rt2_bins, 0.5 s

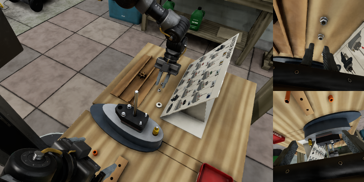R 466 -7 992, 17 56 -81, -96 29 0, 110. L 557 443 848, -9 -46 -88, 98 -18 -1, 23. Base. Camera 602 -128 1468, -18 61 -77, 94 34 5

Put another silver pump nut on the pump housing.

0 128 128 128 128 128 128 1 128 128 119 128 128 128 202 128 128 128
